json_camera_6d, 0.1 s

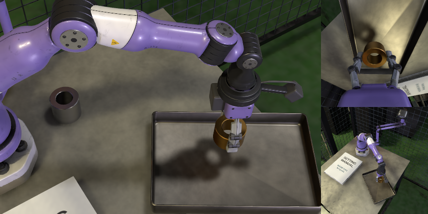R 122 42 923, -2 59 80, 7 80 -59, 56. Camera 843, 2 -59 -80
{"arm": {"position": [0.122, 0.042, 0.923], "rotation": [0.997, -0.045, 0.061, 0.073, 0.803, -0.592], "gripper": 0.056}}

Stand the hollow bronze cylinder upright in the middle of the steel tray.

{"arm": {"position": [0.132, 0.076, 0.930], "rotation": [1.000, 0.014, 0.018, -0.001, 0.804, -0.594], "gripper": 0.042}}
